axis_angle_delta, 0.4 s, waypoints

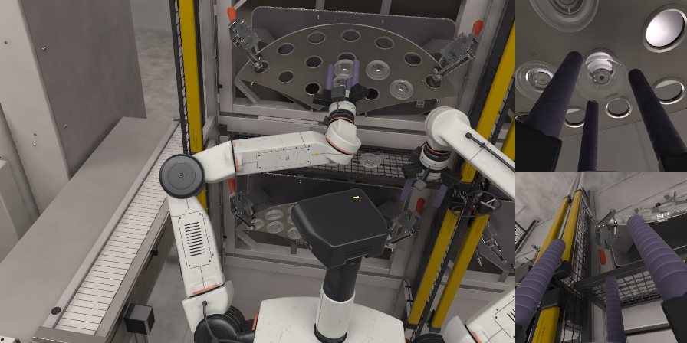R 492 -227 471, 17 0 -98, -38 92 -7, 83. L 653 14 740, 91 0 41, -7 99 14, 64. Camera -524 74 1236, 80 12 -59, 16 -99 2

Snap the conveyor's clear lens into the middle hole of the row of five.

right position: 0.0 0.0 0.0; rotation: -0.98 -0.17 0.05 0.1; gripper: 8.4
left position: 1.6 -0.2 0.6; gripper: 4.7
